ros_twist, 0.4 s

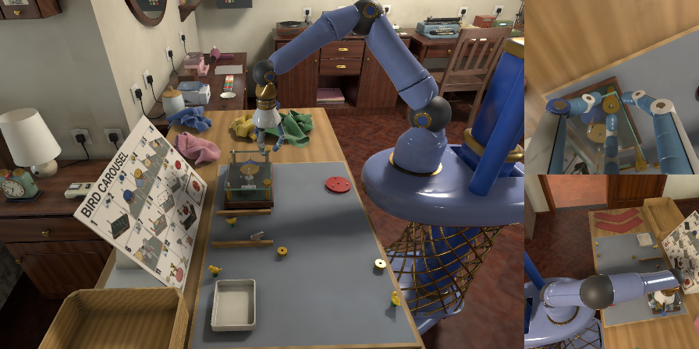R 538 -65 99, 0 1 -100, -59 80 0, 34, tips 0 -25 147, 22 13 147, -21 12 146. Base. Camera 556 849 648, 0 -81 -58, -100 2 -3

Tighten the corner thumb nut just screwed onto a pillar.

twist: {linear: {x: 0.000, y: 0.000, z: 0.000}, angular: {x: 0.00, y: 0.00, z: 0.00}}
gripper: {position: 0.021}
thumb: {thumb_x: 0.000, thumb_y: 0.017, thumb_z: 0.002}
index: {index_x: -0.017, index_y: -0.011, index_z: 0.000}
middle: {middle_x: 0.014, middle_y: -0.009, middle_z: 0.000}
cmd_vel: {linear: {x: 0.000, y: 0.000}, angular: {z: 0.000}}
